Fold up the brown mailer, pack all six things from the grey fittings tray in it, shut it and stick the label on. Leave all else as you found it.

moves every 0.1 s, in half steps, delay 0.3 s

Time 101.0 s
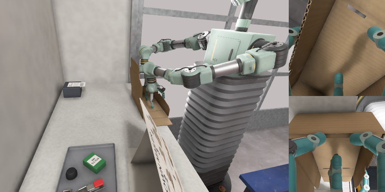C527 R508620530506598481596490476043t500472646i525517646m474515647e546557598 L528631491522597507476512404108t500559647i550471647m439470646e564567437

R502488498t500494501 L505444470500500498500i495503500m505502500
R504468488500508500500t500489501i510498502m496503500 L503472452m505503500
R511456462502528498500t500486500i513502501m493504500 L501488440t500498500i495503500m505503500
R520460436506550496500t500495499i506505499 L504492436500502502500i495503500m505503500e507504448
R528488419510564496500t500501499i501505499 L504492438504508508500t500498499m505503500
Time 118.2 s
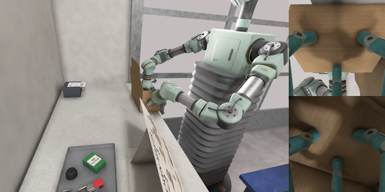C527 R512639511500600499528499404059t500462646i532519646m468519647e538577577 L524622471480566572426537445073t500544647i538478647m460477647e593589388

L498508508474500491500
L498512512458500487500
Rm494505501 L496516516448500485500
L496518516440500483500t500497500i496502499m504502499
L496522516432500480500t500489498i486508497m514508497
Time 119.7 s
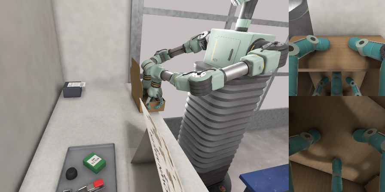C527 R512639511500600499528499404059t500463646i532519646m467519646e538577576 L523634473498600507431504428038t500529644i522490642m477486644e566565413

Lt500480492i474515486m527515486
Rm494503502 L502502494t500480490i473514482m531518481
Rt500499500 L504502494502500500500t500482491m532518480
L504500494m532519479
Rm494503502 L504498494504502500500i483503489m529518480
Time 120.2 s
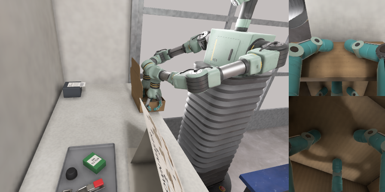C527 R512639511500600499528499404059t500463647i532519646m467520646e538577576 L523637473500600500431500428025t500521643i514497641m478487644e564565417

L502494496506502502500t500486493i482505490m525515483
Rt500499501i503500501m494503502 L502492496508502502500t500484492i481505489
L502492494510500502500m525515482
L502492492512500502500i481505487m526515480
L502492492512500504500t500487492i483504489m524514482
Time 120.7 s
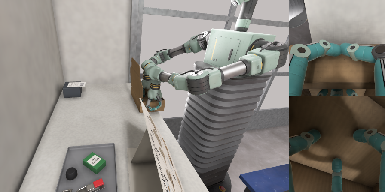C527 R512639511500600499528499404059t500463646i532519646m467519646e538577576 L524637472500600502431501428006t500513640i506503636m488493640e565565415

L504492490512500504500t500485491i481505487m526515480
L504492490510500504500t500485490i481505486m527515479
L504492490510500502500m527516478
L504494490508500502500
Rt500497501m493501502 L502494492508500502500i481506485
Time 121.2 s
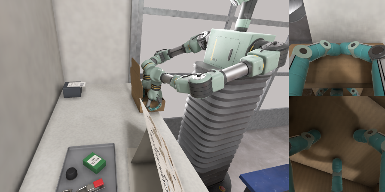C527 R512639511500600499528499404059t500463647i532519646m468519647e538577576 L524637471497600509430505428005t500512642i505502638m488493643e567567410

L502494494506500502500
Ri503500502 L502494494
hold
Rt500496501m493500502
Rt500496500 L502494494502500500500
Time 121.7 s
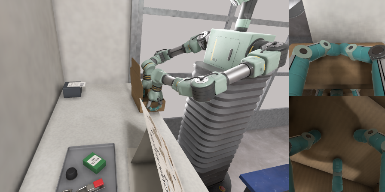C527 R512639511500600499528499404059t500464647i533519646m468520647e538577576 L524637471496599515430508429005t500511641i505502638m487492643e569569407

Ri503500501
hold
hold
hold
L502500498486500496500
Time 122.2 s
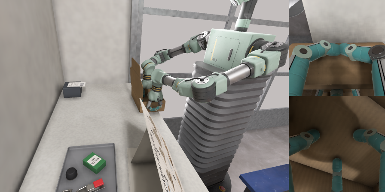C527 R512639511501600499528499404060t500461647i532519647m468519647e538577576 L524637471496599516430508429005t500511641i505502638m487492643e569569406

Rt500499501m493500502 L500506500470500491500
R504514504 L500510502458500487500
Rt500495501i508503501m489502501 L500514502456500487500i481506486
Rt500484500i517508500m480508500 L500514500466500491500
Rt500473499i527514499m469513498 Lm526515479
Rt500463497i537520496m461520495 Lm526515480
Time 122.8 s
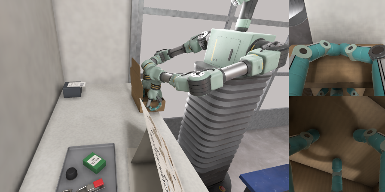C527 R512639511500600499529499404060t500461647i532519647m467519647e538577576 L524637471500600501430501428005t500511641i505502638m488493642e566566413

Rt500458493i543524492m456524490
Rt500483499i542524488m467520489 L502512494498500498500
Rt500496501i529517488m496505500
Rt500496501i512506496m501501502
Rt500495499i510505496m501499501
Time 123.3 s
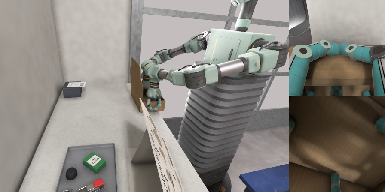C527 R513640511501600499529499404142t500422645i570539644m427539643e538577576 L524637471503599490431495428005t500511641i505503638m488493641e563562422

Rt500496499i509504496m501498501
R506504504t500496498i508503496m502498501 Lt500486491i482507486m525515481
R504486504t500502500i497498502m506496503e496486508 L502506496t500493496i490502494m517510489
R502468506498494498500t500508502i488492505m513492505e488468512 L502502496t500507502i507492504m500501500
R500464508498482498500t500513503i480488506m520488506 L502500494t500518506i520485509m487493505
